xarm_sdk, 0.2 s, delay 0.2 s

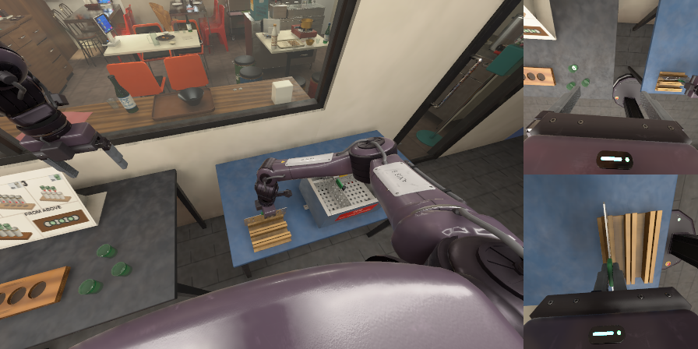R 447 -117 106, 0 0 -100, -100 -4 0, 8. L 514 330 481, 0 0 -100, 0 -100 0, 110. Base. Camera 129 -17 840, 58 -15 -80, -24 -97 0
right.set_servo_cartesian([446.5, -117.1, 105.9, -180.0, 0.2, -87.8])
right.set_gripper_position(59)
left.set_servo_cartesian([514.4, 330.4, 481.4, 180.0, 0.1, 0.0])
left.set_gripper_position(850)
base.move(0.0, 0.0, 0.0)

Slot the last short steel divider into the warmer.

right.set_servo_cartesian([446.5, -117.9, 166.2, -179.9, 0.2, -87.9])
right.set_gripper_position(0)
left.set_servo_cartesian([513.8, 330.4, 481.7, 180.0, 0.1, 0.0])
base.move(-0.1, 0.0, 0.0)
